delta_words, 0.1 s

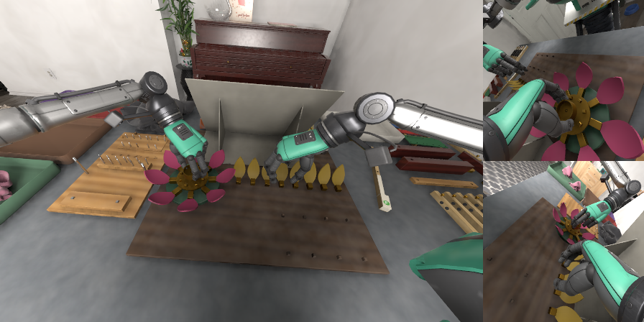R 128 312 261, 0 100 0, -99 0 12, 33, tips 15 23 125, 24 71 126, 6 71 125, -10 40 66, -21 40 59. L -123 350 306, 0 100 0, -81 0 59, 38, tips 14 -20 124, 24 -72 125, 6 -73 125, -11 -43 56, -22 -42 51. Base. Camera 429, 4 70 71, 100 -6 0

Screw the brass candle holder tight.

R right 0 open 1t500499500i500500500r500500499l500500500 L left 1 down 1 close 14t500499500i500501500m500501500r500500500l501500501 B500500500
